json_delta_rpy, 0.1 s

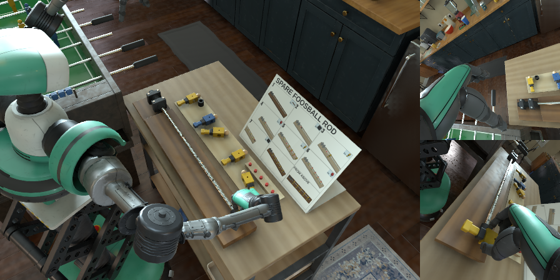R 288 -540 870, 1 0 -100, 39 92 0, 16, tips 15 24 124, 16 65 125, 6 45 63, -10 43 56, -22 42 50. L 509 64 1270, 0 0 -100, -100 0 0, 96, tips 15 12 123, 21 -106 124, 4 -106 125, -13 -107 122, -28 -104 102. Base. Camera -204 -790 1890, 51 39 -77, 60 -80 0

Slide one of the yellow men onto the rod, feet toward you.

{"right": {"position": {"x": -3.6, "y": -1.1, "z": -7.1}, "grip": 0.01}}
